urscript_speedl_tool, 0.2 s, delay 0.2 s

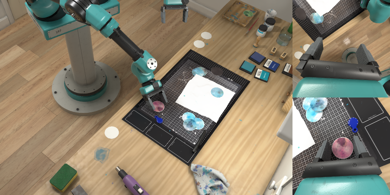R 114 1144 816, 45 63 -64, -82 0 -57, 62. L 178 906 1137, 5 87 -49, -98 -4 -17, 94. Camera 1175, 4 80 60, 100 -5 0

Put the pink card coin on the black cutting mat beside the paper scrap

speedl(in_tool([-0.002, 0.000, 0.001, 0.00, 0.00, 0.00]), a=5) # right
rq_move(45) # right
speedl(in_tool([0.000, 0.000, 0.000, 0.00, 0.00, 0.00]), a=5) # left
rq_move(0) # left
